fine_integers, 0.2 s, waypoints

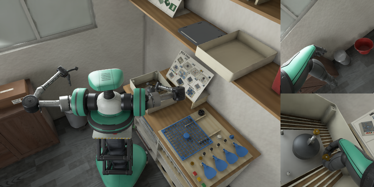R 492 -384 810, 1 0 -100, 94 -34 1, 18, tips 16 32 123, 23 64 124, 6 66 124, -10 40 64, -22 39 58. L 365 405 1095, 0 0 -100, -91 -42 0, 96, tips 15 12 123, 21 -106 124, 4 -106 125, -13 -107 122, -28 -104 102. Base. Camera -839 -221 2271, 67 1 -74, 1 -100 -1
49243,-38362,81023,25719,17995,95,1816,1582,3170,12344,2345,6380,12443,618,6590,12430,-969,4038,6361,-2152,3909,5781,36549,40493,109547,-26489,16837,-12,9600,1508,1199,12309,2108,-10567,12423,401,-10621,12530,-1252,-10689,12154,-2813,-10438,10221,0,0,0

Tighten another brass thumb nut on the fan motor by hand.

49363,-38373,81115,28304,13634,127,316,1780,5573,11413,2143,5079,12051,569,5191,11940,-969,4037,6073,-2038,3957,5571,36547,40508,109579,-26392,16981,-65,9600,1508,1199,12309,2108,-10567,12423,401,-10621,12530,-1252,-10689,12154,-2813,-10438,10221,4,-4,-5
